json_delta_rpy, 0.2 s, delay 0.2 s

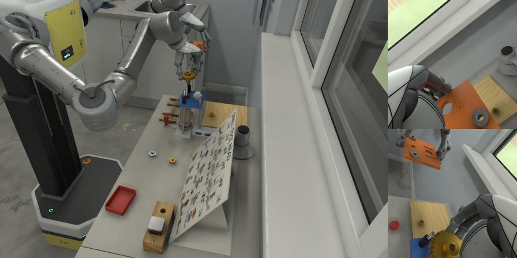R 597 -3 334, 1 1 -100, 61 79 1, 51, tips 13 15 134, 26 83 135, 6 83 135, -11 47 60. L 572 251 340, 0 0 -100, -100 -1 0, 91, tips 10 2 134, 25 -107 136, 6 -104 136, -11 -105 131. Base. Camera 779 -954 816, -12 78 -61, 98 19 5

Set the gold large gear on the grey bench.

{"right": {"position": {"x": -0.9, "y": -10.7, "z": 0.4}, "rotation": {"roll": 0.0, "pitch": 0.0, "yaw": -0.2}, "grip": 0.35}, "left": {"position": {"x": 0.1, "y": 0.3, "z": -0.1}, "grip": 0.73}}
